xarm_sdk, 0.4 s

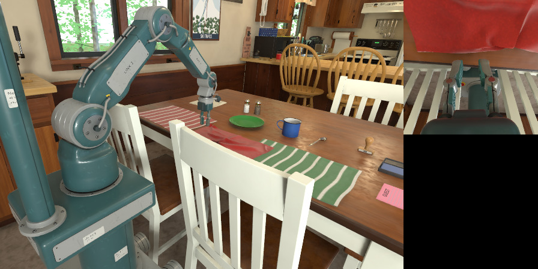R 62 -565 848, 0 1 -100, -100 -5 0, 21. Base. Camera -585 248 1232, 58 -71 -39, -77 -64 3
arm.set_servo_cartesian([62.2, -564.6, 848.3, -179.9, 0.5, -87.1])
arm.set_gripper_position(250)
base.move(0.0, 0.0, 0.0)

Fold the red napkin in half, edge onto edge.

arm.set_servo_cartesian([-27.8, -602.3, 839.5, -180.0, 0.3, -80.1])
